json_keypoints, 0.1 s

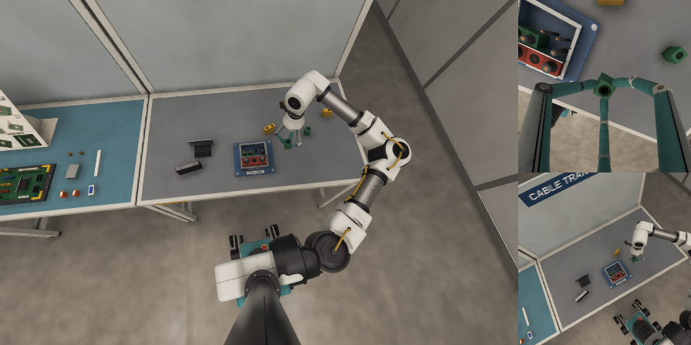R 514 -258 150, 0 0 -100, -18 -98 0, 29, tips 0 -20 198, 19 10 199, -19 10 199. Base. Camera 92 -23 947, 35 -8 -93, -23 -97 0
{"arm": {"points": [514.3, -258.0, 269.8, 518.8, -234.2, 149.7, 509.7, -282.8, 149.9], "thumb": [0.0, -19.9, 198.2], "index": [19.2, 9.9, 198.8], "middle": [-19.4, 10.0, 198.6]}, "base": [0.0, 0.0, 0.000]}

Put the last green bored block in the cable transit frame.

{"arm": {"points": [524.5, -191.2, 269.5, 526.9, -174.6, 149.4, 521.7, -208.6, 149.6], "thumb": [0.0, -17.5, 197.6], "index": [12.2, 7.9, 197.1], "middle": [-11.5, 7.9, 196.3]}}
